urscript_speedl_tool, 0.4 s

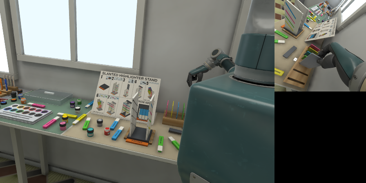R 363 287 1031, -1 100 0, -97 -1 25, 0, tips 15 41 124, 24 53 125, 7 54 125, -10 41 58, -22 41 53. Base. Camera 542, 3 32 95, 100 -8 0

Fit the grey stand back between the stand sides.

speedl(in_tool([0.111, 0.065, -0.214, 0.09, 0.05, 0.61]), a=5)
rq_move(255)
set_thumb([0.000, 0.000, 0.000])
set_index([0.000, 0.000, 0.000])
set_middle([0.000, 0.000, 0.000])
set_ring([0.000, 0.003, -0.003])
set_little([-0.001, 0.002, -0.004])
set_base([0.000, 0.000, 0.000])
